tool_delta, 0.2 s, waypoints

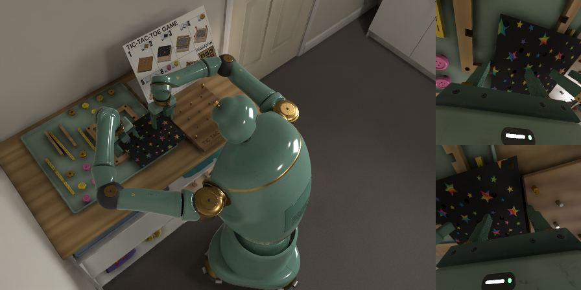R -161 1338 942, -4 100 -9, 74 9 67, 75. L -291 1332 828, 21 97 13, 71 -25 66, 75. Base. Camera 1386, 5 85 53, 100 -5 0

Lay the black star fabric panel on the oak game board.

R501499502 L502498505 B500500500
